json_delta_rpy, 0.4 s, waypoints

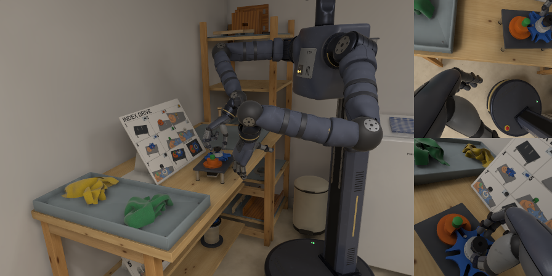R 491 -23 957, 2 22 -97, 100 -9 0, 35, tips 15 21 124, 24 72 125, 6 72 125, -10 41 66, -21 39 60. L 425 264 999, -68 -35 -64, -73 27 63, 96, tips 15 12 123, 21 -106 124, 4 -106 125, -13 -107 122, -28 -104 102. Base. Camera 749 1161 1375, -17 -94 -30, -98 19 -5

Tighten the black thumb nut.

{"right": {"position": {"x": 0.8, "y": 0.5, "z": 0.0}, "rotation": {"roll": 0.0, "pitch": 0.0, "yaw": -0.1}, "grip": 0.35, "thumb": {"thumb_x": 0.0, "thumb_y": 2.5, "thumb_z": 0.0}, "index": {"index_x": 0.0, "index_y": -2.5, "index_z": 0.0}, "middle": {"middle_x": 0.0, "middle_y": -2.5, "middle_z": 0.0}, "ring": {"ring_x": 0.0, "ring_y": 0.1, "ring_z": -0.9}, "little": {"little_x": -0.2, "little_y": 0.4, "little_z": -0.4}}, "left": {"position": {"x": -0.2, "y": 0.1, "z": -0.1}}, "base": {"forward": 0.3, "left": -0.1, "turn_left": 0.0}}
